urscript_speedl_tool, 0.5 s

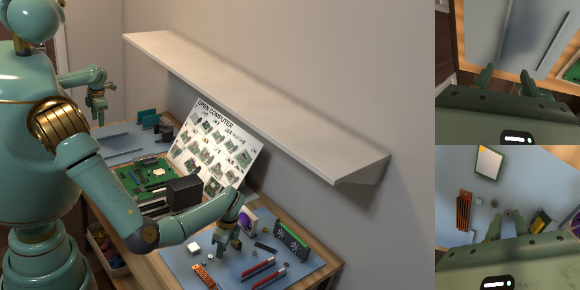R 116 927 849, 0 100 0, 33 0 94, 26. L -425 833 1442, 0 100 0, 63 0 -78, 58. Base. Camera 964, 6 53 85, 99 -11 0

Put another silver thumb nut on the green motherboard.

speedl(in_tool([-0.004, 0.003, 0.024, 0.00, 0.00, 0.00]), a=5) # right
rq_move(195) # right
speedl(in_tool([0.000, 0.000, 0.000, 0.00, 0.00, 0.00]), a=5) # left
rq_move(121) # left
set_base([0.000, 0.000, 0.000])
